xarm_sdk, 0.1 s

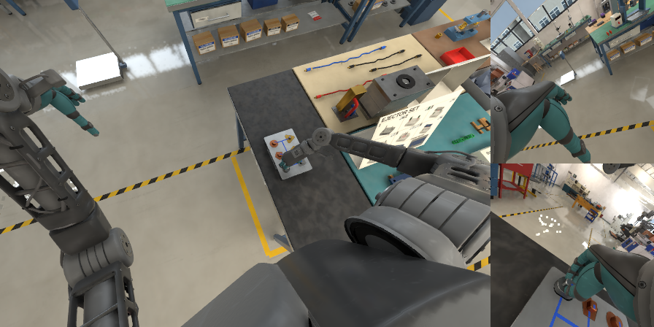R 274 -335 71, 0 9 -100, 24 97 9, 9, tips 15 33 124, 24 57 125, 6 57 125, -10 43 56. L 642 154 478, 0 0 -100, -100 0 0, 96, tips 15 12 123, 21 -106 124, 4 -106 125, -13 -107 122. Base. Camera 202 -31 835, 25 -18 -95, -59 -81 0
right.set_servo_cartesian([274.2, -335.1, 71.3, 174.8, -1.1, 166.3])
right.set_gripper_position(79)
right.move_thumb(14.9, 33.3, 124.5)
right.move_index(24.0, 57.4, 124.9)
right.move_middle(5.8, 57.1, 125.3)
right.move_ring(-9.9, 43.0, 56.0)
left.set_servo_cartesian([641.8, 153.6, 477.9, -180.0, 0.0, -90.0])
left.set_gripper_position(850)
left.move_thumb(15.1, 12.0, 123.1)
left.move_index(21.1, -105.7, 124.2)
left.move_middle(4.0, -106.2, 125.3)
left.move_ring(-12.5, -106.9, 121.5)
base.move(0.0, 0.0, 0.0)

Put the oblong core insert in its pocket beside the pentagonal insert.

right.set_servo_cartesian([275.1, -335.6, 69.0, 174.8, -1.2, 166.3])
right.set_gripper_position(0)
right.move_thumb(15.0, 42.4, 121.4)
right.move_index(22.6, 53.8, 124.3)
right.move_middle(5.7, 51.8, 123.0)
right.move_ring(-9.9, 43.1, 56.0)
base.move(0.0, -0.1, 0.0)
